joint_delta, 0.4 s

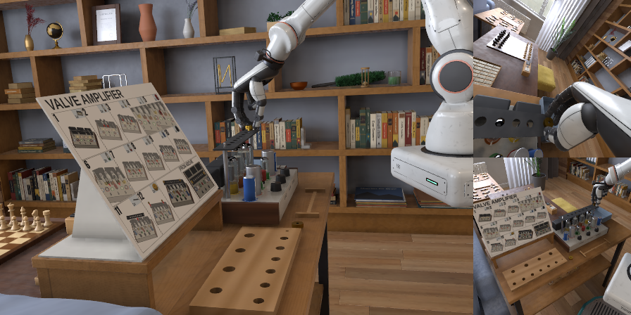R joints 44 11 115 -14 20 7, 500 -404 991, 0 0 -100, 67 -75 0, 14, tips 20 49 176, 34 88 178, 8 81 176, -14 61 79, -31 59 72. Torso joints 533. Base. Camera 700 1028 1178, -10 -98 -20, -99 12 -6

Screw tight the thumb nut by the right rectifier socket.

R462503496241555839486t510527490i497482494m500493497r499500500l501500501 B500500500
